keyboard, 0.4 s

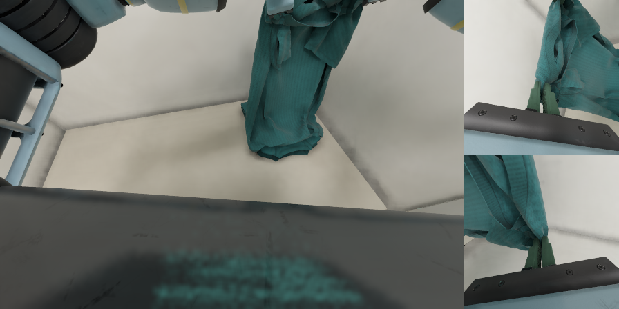R 317 108 565, 11 53 84, -16 -83 54, 5. L 113 108 506, 28 49 83, 15 83 -54, 7. Base. Camera 1374, 0 85 53, 100 0 0

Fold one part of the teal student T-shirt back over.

R> a5 f19 w18 i3 j1 x5 L> a5 f19 w18 i2 j1 x1
